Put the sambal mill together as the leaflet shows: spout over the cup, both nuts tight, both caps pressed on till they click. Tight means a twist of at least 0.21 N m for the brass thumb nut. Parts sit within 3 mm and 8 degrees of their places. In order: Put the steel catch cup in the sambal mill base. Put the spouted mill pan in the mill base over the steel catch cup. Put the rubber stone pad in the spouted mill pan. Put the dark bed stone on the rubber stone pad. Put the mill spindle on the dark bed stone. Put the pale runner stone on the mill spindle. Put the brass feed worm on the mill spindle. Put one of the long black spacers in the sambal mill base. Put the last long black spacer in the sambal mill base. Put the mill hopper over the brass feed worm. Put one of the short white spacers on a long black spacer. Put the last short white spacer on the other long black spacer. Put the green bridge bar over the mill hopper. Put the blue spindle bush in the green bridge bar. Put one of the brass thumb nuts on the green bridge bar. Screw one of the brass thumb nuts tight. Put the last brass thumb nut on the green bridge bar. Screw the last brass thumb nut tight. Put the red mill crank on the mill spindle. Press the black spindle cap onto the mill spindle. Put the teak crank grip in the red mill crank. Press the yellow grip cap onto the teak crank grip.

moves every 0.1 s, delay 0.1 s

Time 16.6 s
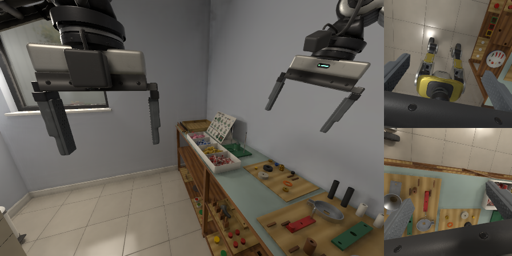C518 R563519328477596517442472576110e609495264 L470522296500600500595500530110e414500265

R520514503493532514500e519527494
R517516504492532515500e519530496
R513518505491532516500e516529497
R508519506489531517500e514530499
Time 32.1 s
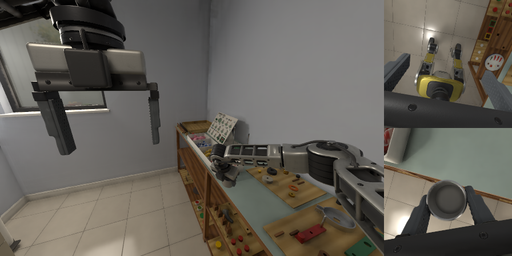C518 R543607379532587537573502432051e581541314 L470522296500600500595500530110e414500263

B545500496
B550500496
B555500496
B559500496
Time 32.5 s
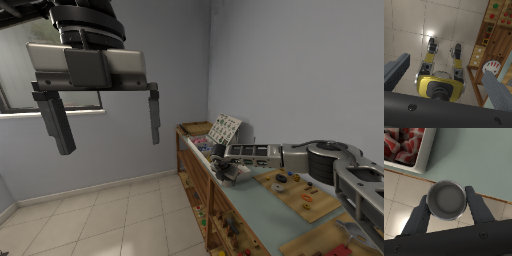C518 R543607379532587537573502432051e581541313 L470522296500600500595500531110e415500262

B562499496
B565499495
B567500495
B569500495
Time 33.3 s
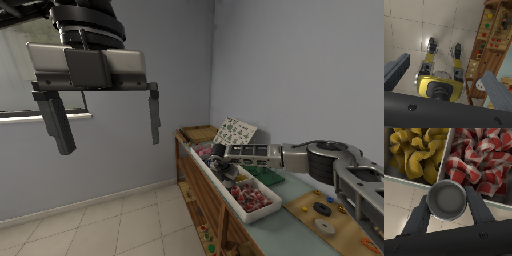C518 R543607378532587536573502432051e581541312 L470522296500600500595500531110e415500261

B569500495
B567500495
B565500495
B562500495
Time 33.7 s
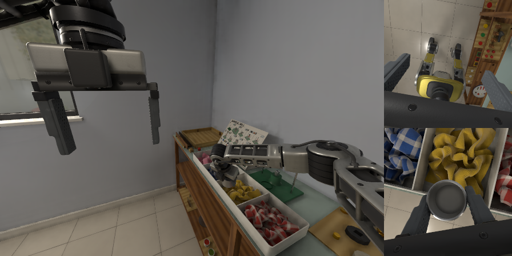C518 R543607378532587536573502432051e582541312 L470522296500600500595500530110e415500261

B559500496
B554499496
B550499496
B545500497
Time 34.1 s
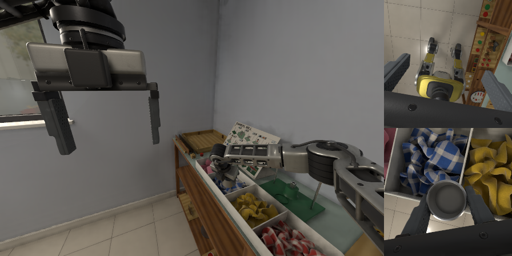C518 R543607378532587536573502432051e581541313 L470522296500600500595500530110e415500262

B540500497
B534500497
B528500498
B522500499
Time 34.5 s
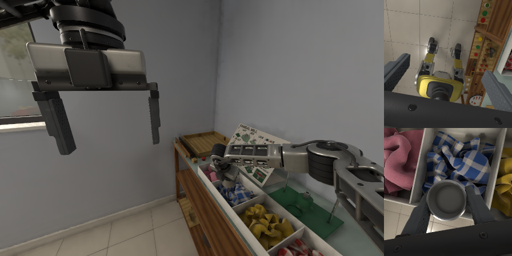C518 R543607378532587536573502432051e581541314 L470522296500600500595500530110e414500263

R500499499501499500500 B515500499
B509500499
B504500498
B503500490
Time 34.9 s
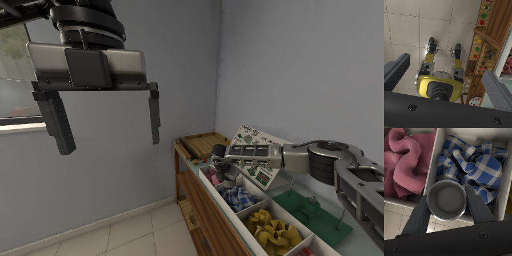C518 R543607378532587537574502432051e581541315 L470522296500600500595500530110e414500265

B506500477
B511500462
R501501501 B516499450
R502500501 L501500501 B519499440
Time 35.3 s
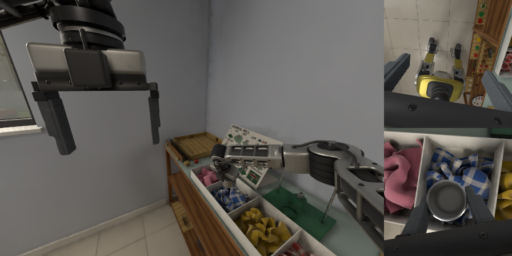C518 R543607378532587538574502432051e579541316 L470522296500600500595500530110e413500262

R502500500500501500500 B520499434
L501500500 B521499430
B521499429
B520499431
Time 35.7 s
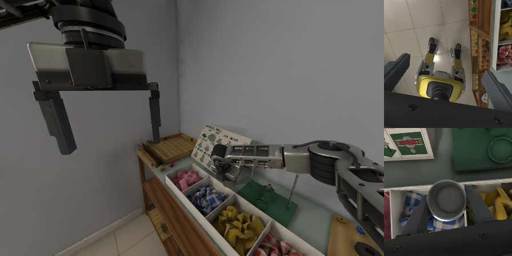C518 R543607378532587537573502432051e579541317 L470522296500600500595500530110e413500261

B519498437
B516499446
B513499457
B509500470
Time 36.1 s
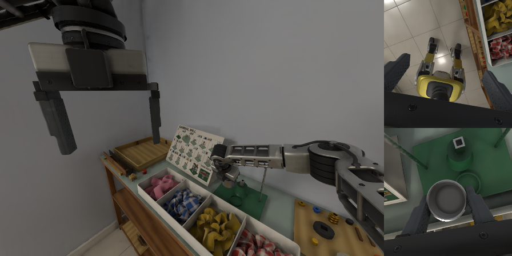C518 R543607378532587537573502432051e580541316 L470522296500600500595500530110e413500263

R498499500 B505500484
R497499500 L498500499
hold
hold
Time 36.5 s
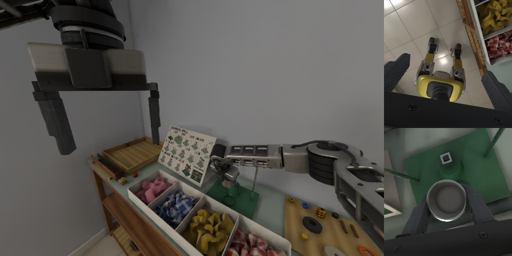C518 R543607378532587537573502432051e581541316 L470522296500600500595500531110e414500265

L501500500
hold
hold
hold
R502511498
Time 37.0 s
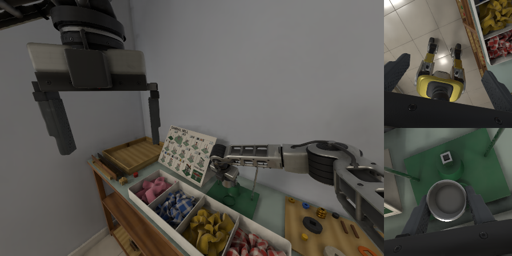C518 R543607378532587537573502432051e580541316 L470522296500600500595500531110e414500265

R505523496
R507530496
R508531496
R506527497
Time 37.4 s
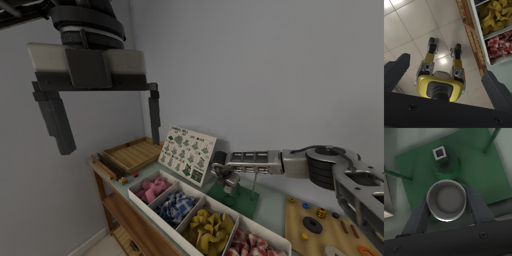C518 R544616377532587537573502432051e581545315 L470522296500600500595500531110e414500265

R503521498500500499500
R501515499
R500511500
R500507500
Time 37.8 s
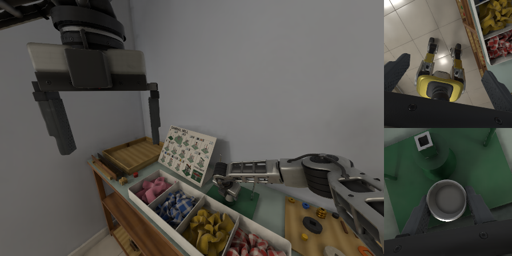C518 R546626376533587537573501432051e580550315 L470522296500600500595500530110e414500265

R500505499
R500504499
R500504500
R500504500
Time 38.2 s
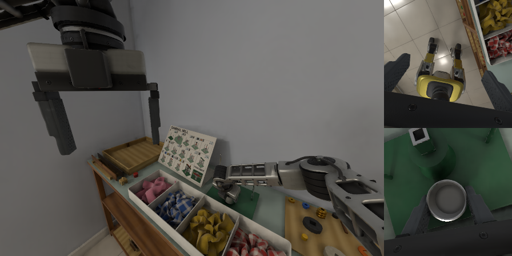C518 R546629376533587537573501432051e580551315 L470522296500600500595500530110e414500265

R500504500
R500503500
hold
R500503500499500501500
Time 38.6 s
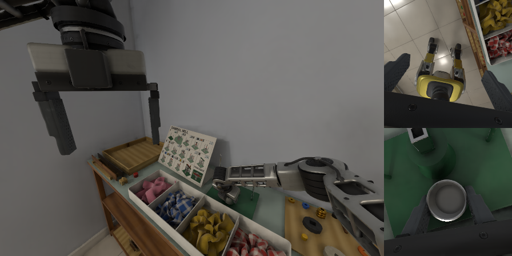C518 R546630377533586537573501432051e579552316 L470522296500600500595500530110e414500265

hold
hold
R500500500
R500496500
R500494500
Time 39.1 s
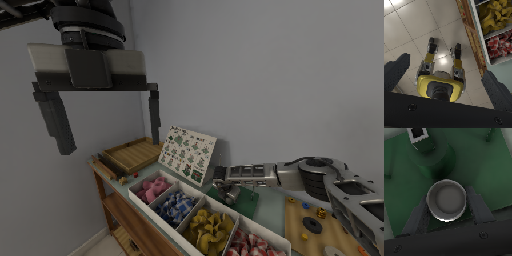C518 R546630377533587537573501432051e579552316 L470522296500600500595500530110e414500265

R500494500
R500496500
hold
hold
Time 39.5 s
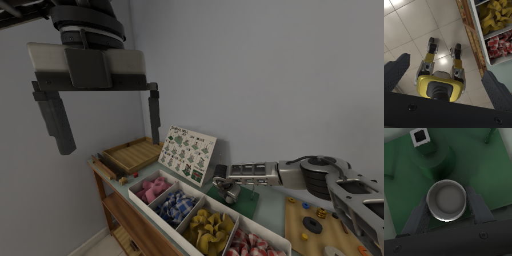C518 R546628376533587537573501432051e580551315 L470522296500600500595500531110e414500265

hold
R498501500
R498504499
R499505499
R500505499
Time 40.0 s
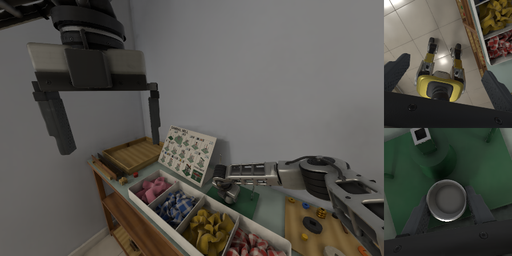C518 R546629376533587537573501432051e579551315 L470522296500600500595500530110e414500265

R499505500
R500504500
R500502500
hold
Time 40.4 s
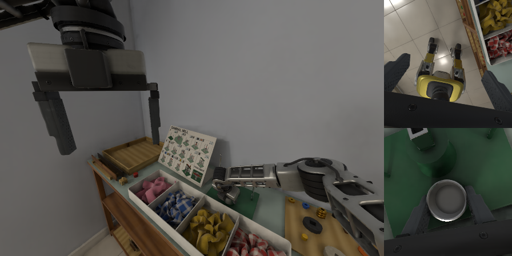C518 R546631376533587537573501432051e579552316 L470522296500600500595500530110e414500265

hold
R500501500500500500517
hold
hold
hold
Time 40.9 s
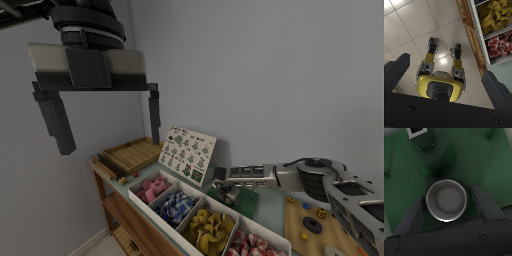C518 R546631376533587537573501432068e579552316 L470522296500600500595500530110e414500265

R500494500
R500482500e504488500
R501469499500501500500
R504460497500504500500
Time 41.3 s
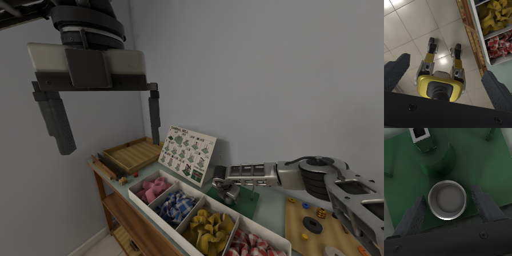C518 R546627376533587537573501432068e580550315 L470522296500600500595500530110e414500265

R511455494500506500500
R520455490500508500500
R526458488500509500540
R528459487500510499540
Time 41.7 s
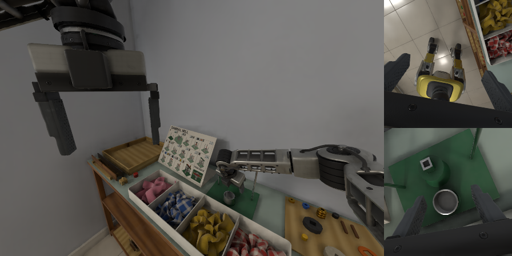C518 R551609374535587534567502426068e587542313 L470522296500600500595500531110e414500265

R528458487499510499536
R528458487499509500500e520483485
R529459487500509500500
R531461486500510499500
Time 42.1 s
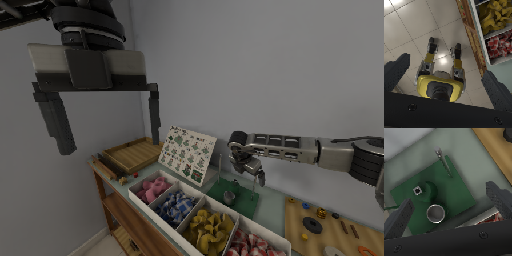C518 R563590368540587529556502417110e597535307 L470522296500600500595500530110e414500265

R535470484499510500500
R541484480499510500500
R545498478500509499500
R547507478500509499500
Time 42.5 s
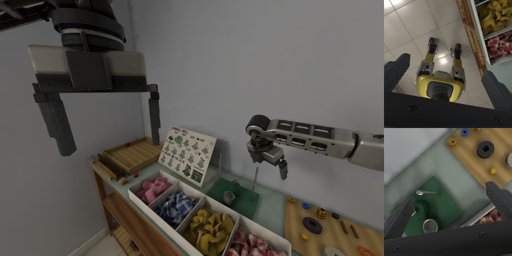C518 R579577361544587522543501410110e606533298 L470522296500600500595500531110e414500265

R546511478499510500500
R546512478499510500500
R545513478500509499500
R545513478500509499500
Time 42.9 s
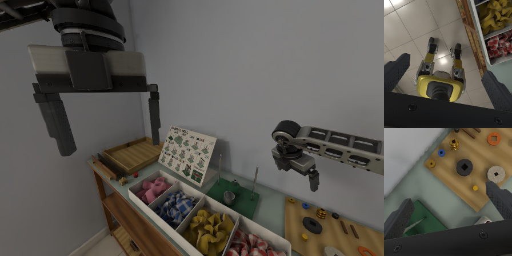C518 R600581351547587515530501404110e617538285 L470522296500600500595500531110e414500265

R545513478500509500500
R546512478500509500500
R546512478500510500500e508510472
R545513478500510500500e506511474
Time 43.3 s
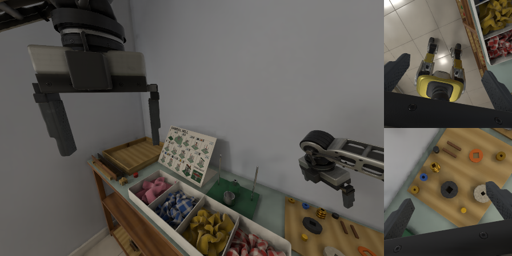C518 R620587341549587509516501401110e623542271 L470522296500600500595500531110e414500265

R545513478500509499500
R545513479500509499500
R545514478499509500500
R545513478500509500500
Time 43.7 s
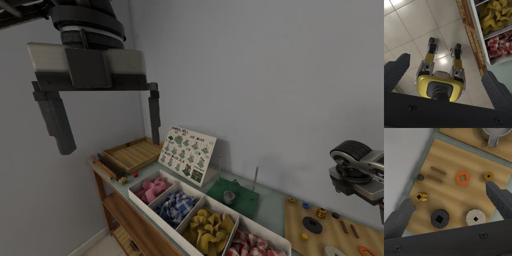C518 R640593332550587501501501400110e626545260 L470522296500600500595500530110e414500265

R545513478500509500500
R545513478500509500500e501504490
R543512479500509499500e500506492
R539511482500508499500
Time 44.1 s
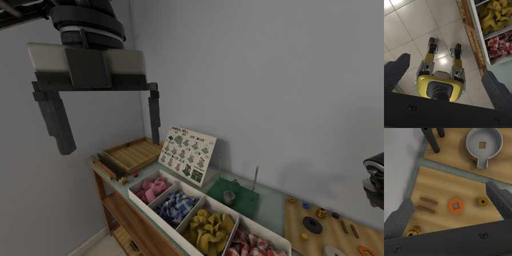C518 R661598322549587494487500401110e627546254 L470522296500600500595500531110e414500265

R532509485500507499500
R524507488500505500500
R515504493500503500500
R506501497
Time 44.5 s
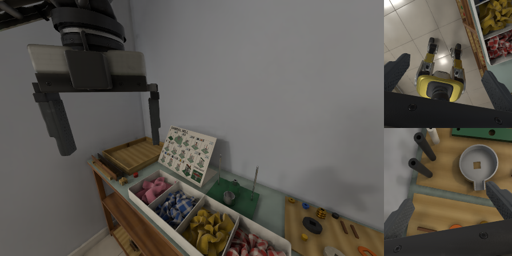C518 R675603315548587489477500403110e627547253 L470522296500600500595500531110e414500265

hold
hold
hold
B500500495
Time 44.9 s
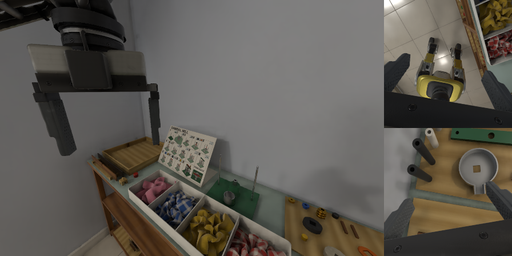C518 R677603314548587488476500403110e627547253 L470522296500600500595500531110e414500265

B500500481
R501501499 B500500465
B500500456
L501500500 B500500461
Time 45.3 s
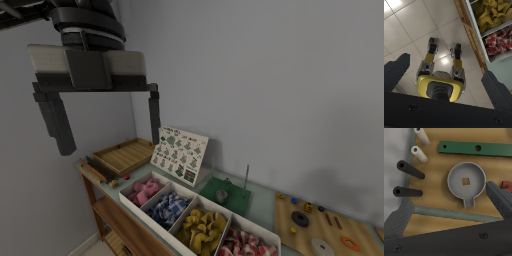C518 R677603314548587488476500403110e626547255 L470522296500600500595500530110e413500263

B500500478
hold
R498499502
hold
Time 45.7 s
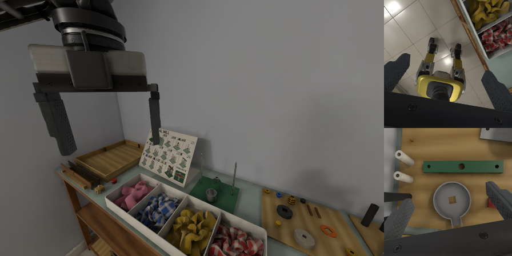C518 R677604314548587488476500403110e627547253 L470522296500600500595500530110e414500265

R500500500
hold
hold
R500502500
R500510500
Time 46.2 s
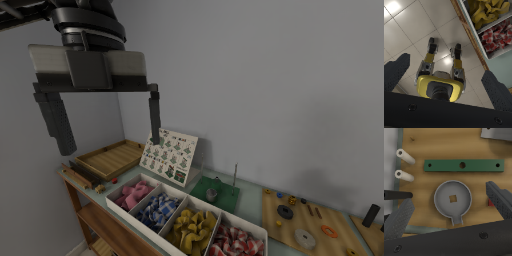C518 R677603315548587488476500403110e627547253 L470522296500600500595500530110e414500265

R499520501
R499530501
R499537502
R499538502
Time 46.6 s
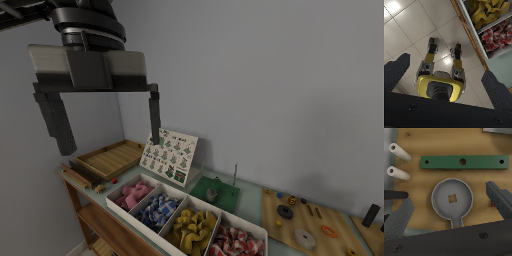C518 R677612315548587488476500403110e627547255 L470522296500600500595500530110e414500265

R499536502
R500529501
R500522500
R500517500
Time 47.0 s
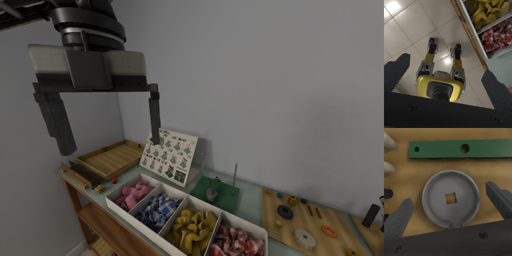C518 R676627315549586488476500403110e625545263 L470522296500600500595500530110e414500265

R500513500
R499509500
R500507499
R500504500
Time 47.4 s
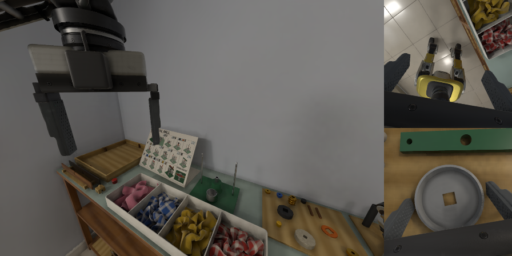C518 R676634315549587488476500403110e624545268 L470522296500600500595500531110e414500265

hold
hold
R500500500500500500460
R500500500500500500460
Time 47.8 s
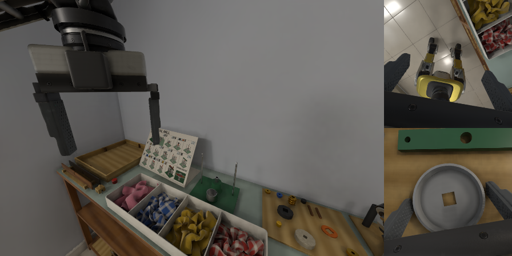C518 R676635315548587488476500403110e624545269 L470522296500600500595500531110e414500265

R500500500500500500460
R500500500500500500490
R500498500500500500490
R499488500500499500490
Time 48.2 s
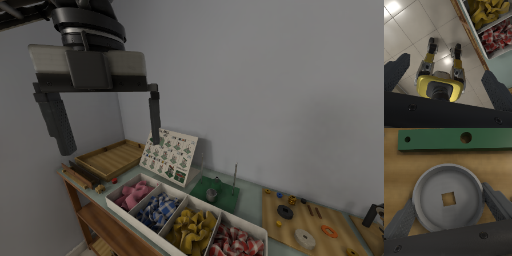C518 R676635315548587488476500403094e624545269 L470522296500600500595500530110e414500265

R497477501500498500500e506498479
R486471507500495500500e506496479
R474470514500492500500
R464473519500491499500
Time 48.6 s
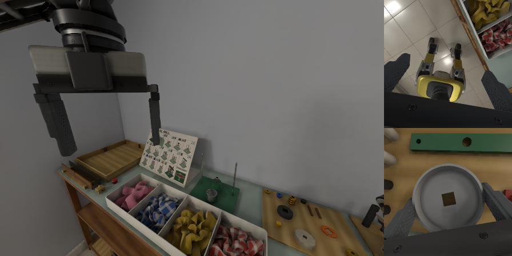C518 R672625317549587491482500402094e626544262 L470522296500600500595500530110e414500265

R458478522500490499500
R456481523499490500500
R456481523499490501500
R456480523500490501500
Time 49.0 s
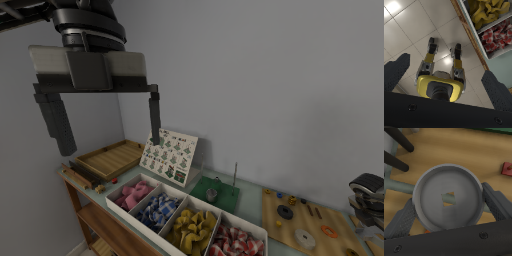C518 R653615327550586498497500400094e626544259 L470522296500600500595500531110e414500265

R456480524500490500500
R456480524500490500500
R456480523500490500500
R456480523500490500500
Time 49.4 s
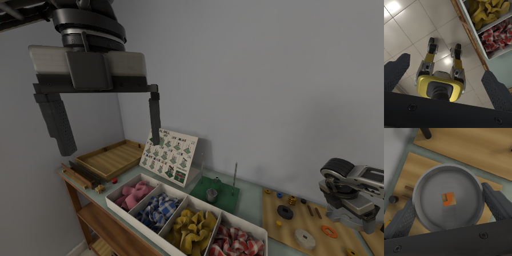C518 R634606337550586506512500401094e625543265 L470522296500600500595500531110e414500265

R457481523500490500500
R457481524500490500500
R456480524500490500500
R456480523500490501500
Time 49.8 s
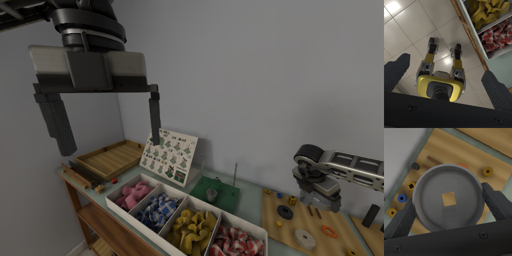C518 R614597347549586514528500404094e622542275 L470522296500600500595500530110e414500265

R457480523500490501500
R457480523500490500500e482490529
R456480523500489500500e480486529
R456480523500489500500
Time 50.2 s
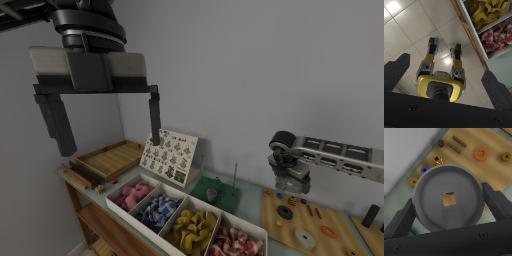C518 R594588357545587521542500409094e615539287 L470523296500600500595500530110e414500265

R456480523500490500500
R455481523500490500500
R454483524501490500500
R454487524501490500500
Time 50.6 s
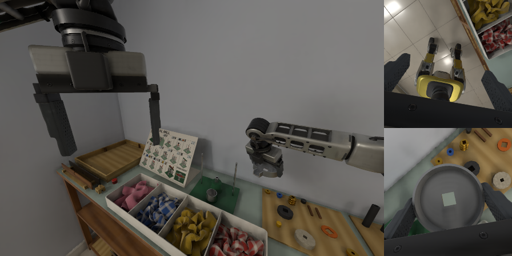C518 R574579367542587528556500417094e604534300 L470522296500600500595500530110e414500265

R454490524500490500500
R453493525500489500500
R453496525501489500500e463493520
R453498525501490500500
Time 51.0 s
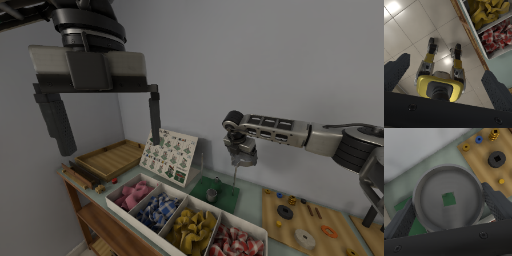C518 R553575378537587534569499427094e589531311 L470522296500600500595500531110e414500265

R454500524500490501500
R460512520500490501500
R469526516501490500500
R482539511501490500500
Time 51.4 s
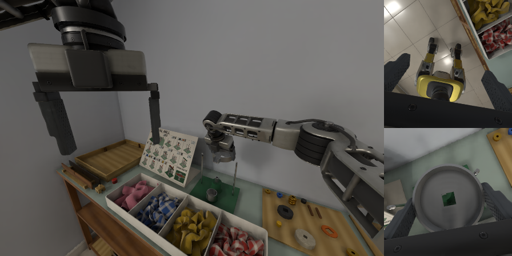C518 R535578388531587539579500438094e573530318 L470522296500600500595500530110e414500265

R491545506500490500500
R496540502500492500500
R497531501500494500500
R498522501500496500500
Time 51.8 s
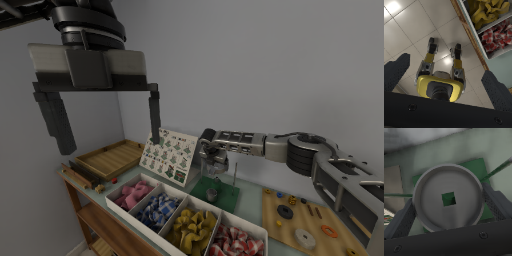C518 R530596390526587543586500450094e569538319 L470522296500600500595500530110e414500265

R498515501500497501500
R499508500
hold
hold
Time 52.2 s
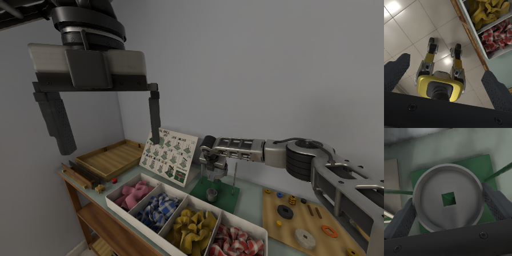C518 R529602390523587544588500453094e570541319 L470522296500600500595500530110e414500265

R505507506504500500500
R511515513507500501500
R511519512507500502500
R507517508507500502500
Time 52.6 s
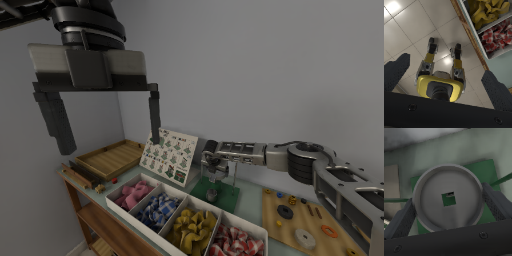C518 R532606394522584549588504453094e571543319 L470522296500600500595500531110e414500265

R503514504505500502500
R501510502504500501500
R501508500
R500506500
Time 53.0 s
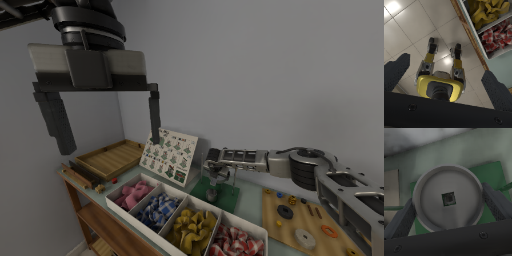C518 R534612396521581556588510453094e573547318 L470522296500600500595500531110e414500265

R500503500
R500502500
R500501501
R499502502
